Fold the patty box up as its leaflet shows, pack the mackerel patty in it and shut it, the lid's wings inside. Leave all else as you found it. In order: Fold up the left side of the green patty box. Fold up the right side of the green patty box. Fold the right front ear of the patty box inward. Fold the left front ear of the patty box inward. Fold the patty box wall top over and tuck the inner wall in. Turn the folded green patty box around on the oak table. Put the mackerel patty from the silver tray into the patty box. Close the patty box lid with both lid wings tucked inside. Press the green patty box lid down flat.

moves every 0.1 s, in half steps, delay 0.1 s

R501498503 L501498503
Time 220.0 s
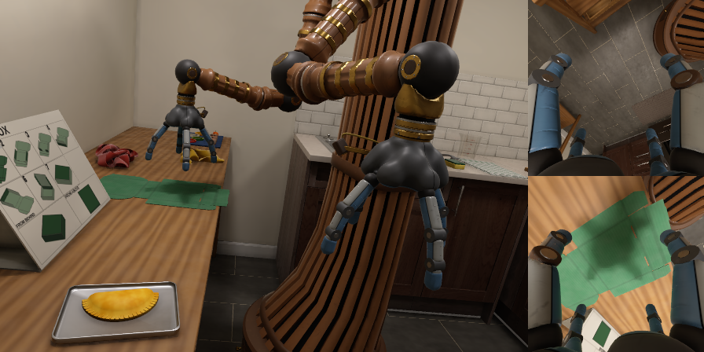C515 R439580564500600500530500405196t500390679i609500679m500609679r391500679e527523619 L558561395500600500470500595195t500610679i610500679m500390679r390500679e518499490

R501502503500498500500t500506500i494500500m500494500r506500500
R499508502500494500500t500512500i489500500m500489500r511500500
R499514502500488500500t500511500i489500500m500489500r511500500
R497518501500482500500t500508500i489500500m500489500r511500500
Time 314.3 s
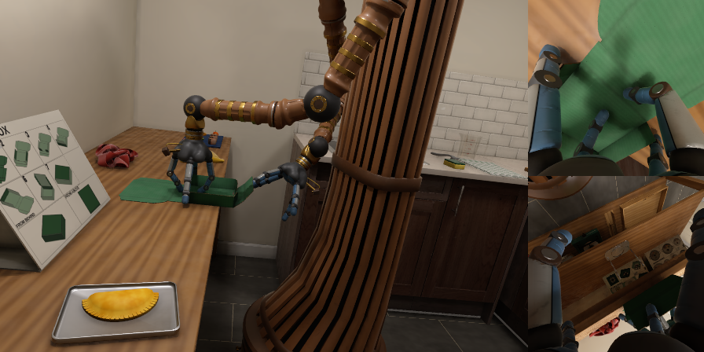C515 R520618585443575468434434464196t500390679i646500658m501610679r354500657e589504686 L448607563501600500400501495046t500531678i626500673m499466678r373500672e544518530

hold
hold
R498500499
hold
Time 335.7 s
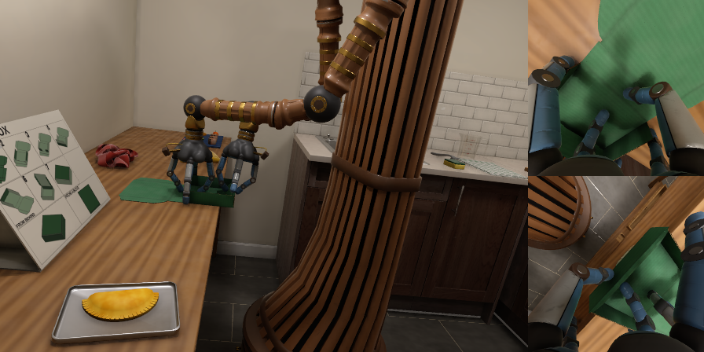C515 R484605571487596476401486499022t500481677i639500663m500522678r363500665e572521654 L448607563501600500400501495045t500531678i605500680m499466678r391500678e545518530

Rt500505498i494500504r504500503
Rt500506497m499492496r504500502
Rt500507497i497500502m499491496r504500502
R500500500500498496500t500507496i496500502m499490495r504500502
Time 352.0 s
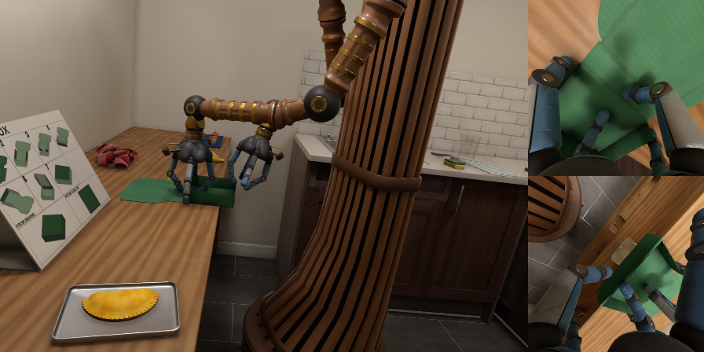C515 R491599571469593479405469502027t500477678i645500658m500523678r360500663e582516661 L448607563501600500400501495045t500531678i605500680m499466678r391500678e545518530

R503510499
Rm500502502
hold
hold
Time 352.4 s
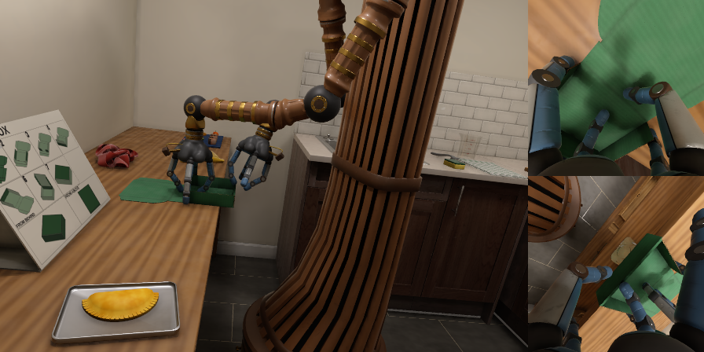C515 R491599571469593479405469502027t500477678i645500658m500523678r360500663e582516661 L448607563501600500400501495045t500531678i605500680m499466678r391500678e544518530

R503498499m499503503
R503484499
R500474500
R502470501m500499499
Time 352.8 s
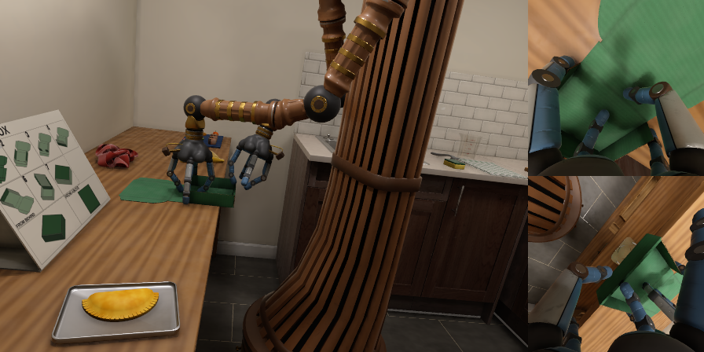C515 R491598571470593479405469501029t500477678i645500658m500525680r360500663e582517661 L448607563501600500400501495045t500531678i605500680m499466678r391500678e545518530

R503480499
Rm501498499
hold
hold
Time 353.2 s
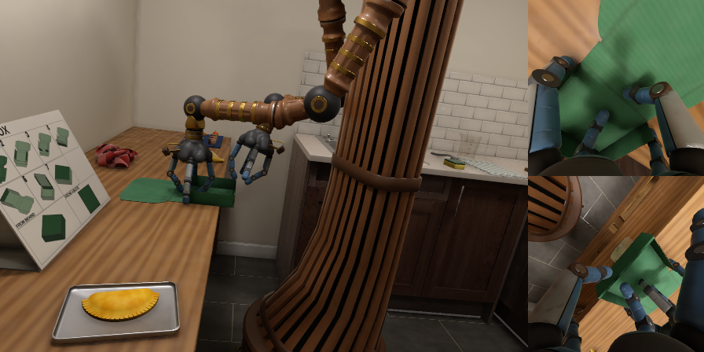C515 R491594571470593479405470501028t500477678i645500658m500524679r360500663e583516661 L448607563501600500400501495045t500531678i605500680m499466678r391500678e545518530

hold
Li510500497r490500496
Li513500495r487500494
Li513500495r487500494
Li512500494r488500494
Li511500494r489500493
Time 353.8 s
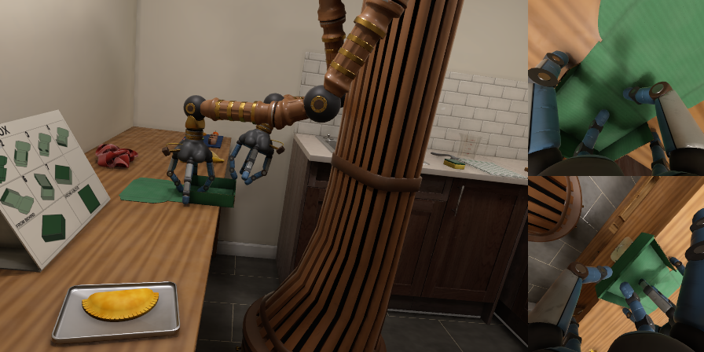C515 R491594571470593479405470501028t500477678i645500658m500524679r360500663e583516661 L448607563501600500400501495045t500531678i618500675m499466678r378500673e545518530

Li509500495r491500494
Li508500494r492500494
Li508500495r491500493
hold
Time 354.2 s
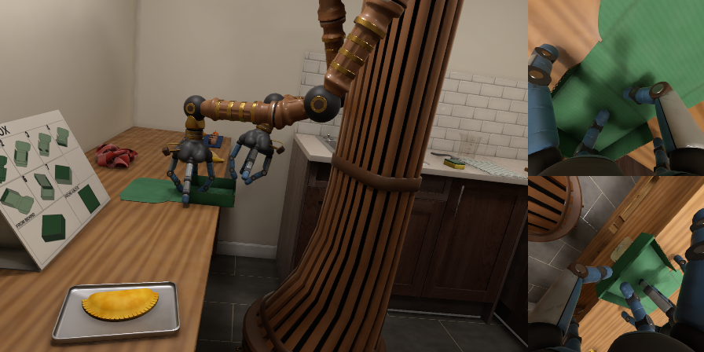C515 R491594571470593479405470501028t500477678i645500658m500524679r360500663e583516661 L448607563501600500400501494045t500531678i628500669m499466678r368500666e545518530

hold
R501496503501504498500t500494501m500505500 L505492498
R501492507501508498500t500489501m500511500 L505470498
R504488510502514496500t500484500m500516499 L503442499i504500496
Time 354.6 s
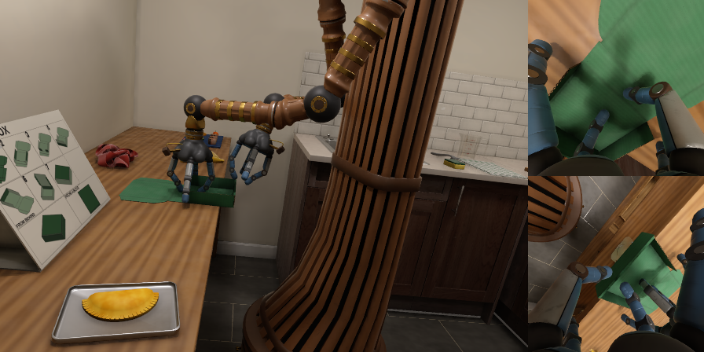C515 R491594571470593479405470502030t500475679i645500658m500524679r360500663e583516661 L448606563501600500400501495048t500532678i634500666m499464680r362500662e545518530

R506488516502518494500t500483500m500518500 L504428500i505500496
R502502496499494502500t500483500m500519500 L504518500
Rt500483500m500519500 L503550499i503500498
Rt500483500m500519500
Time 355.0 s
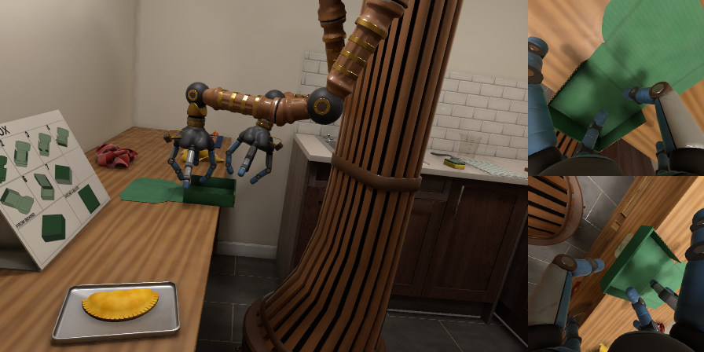C515 R492593572471594480404471505076t500452679i645500658m500547679r360500663e583516661 L449603563501600500400501495051t500532678i638500662m498461681r362500662e546519530

Rt500482500m500519500 Li501500499
Rt500482500m500518500
Rt500482500m500518500
Rt500483500m500518500
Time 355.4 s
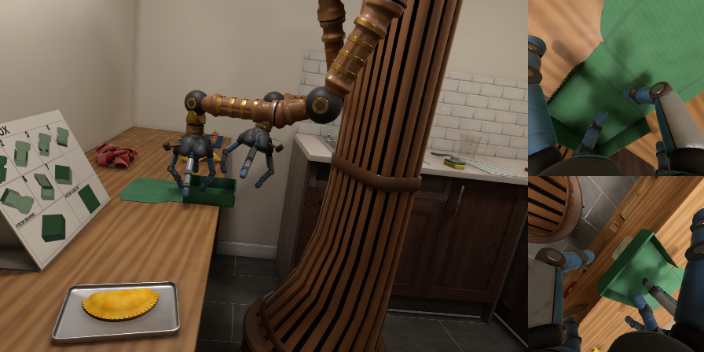C515 R491593572471594480404471505115t500432679i645500658m500567679r360500663e583516661 L448603563500600500400500495051t500532678i639500661m498461681r362500662e546519529

Rt500483500m500518500
Rt500481500m500518500
Rt500482500m500518500
Rt500483499m500518499
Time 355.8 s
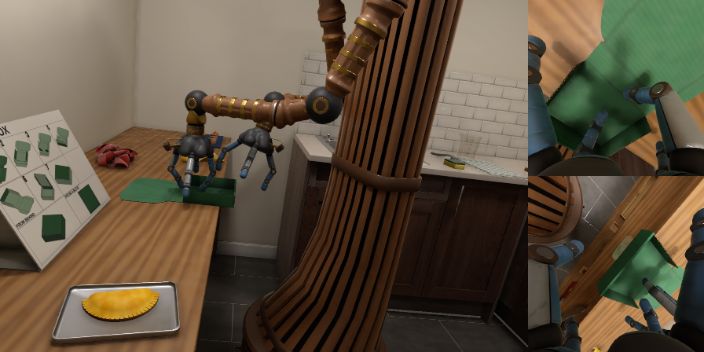C515 R491593572471594480404471505161t500409680i645500658m500589679r360500663e583516661 L448603563500600500400500495051t500532678i639500661m498461681r362500662e546519529

Rt500489499m500515499
Rt500494500
hold
Rt500499500
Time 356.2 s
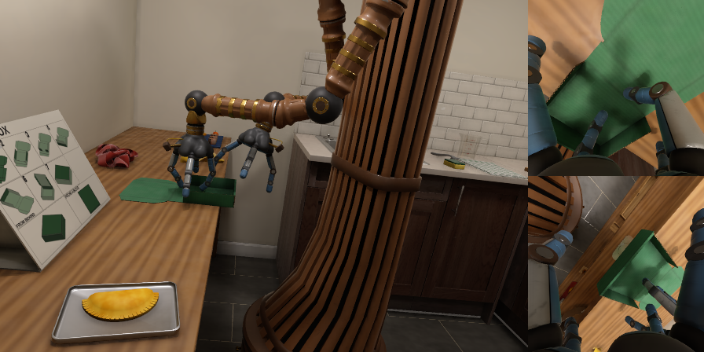C515 R491593572471594480404471505196t500392679i645500658m500609678r360500663e583516661 L448603563500600500400500495051t500532678i639500661m498461681r362500662e546519529

hold
R503498499500502500500 L503492499
R503494503501506498500 L503474499
R506490507501510498500 L503456497
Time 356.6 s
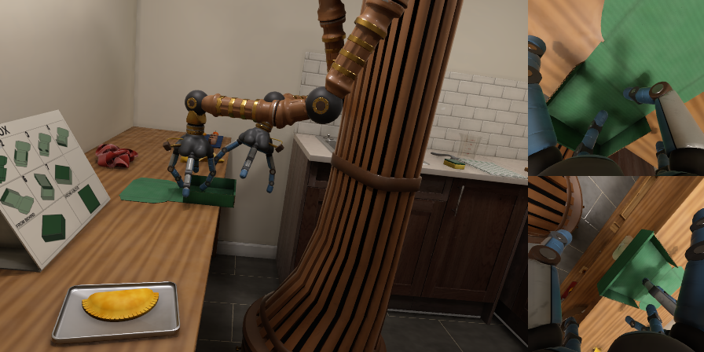C515 R491593572471594480404471505196t500391679i645500658m500610678r360500663e584516661 L448602563500600500400500495051t500532678i639500661m498461681r362500662e546519529

R504488510503514497500 L502444494500496500500
R504486512504518495500 L503440488500492500500
R502486512502520494500 L502442470500488500500
R502488512502520494500 L501448451499486497500
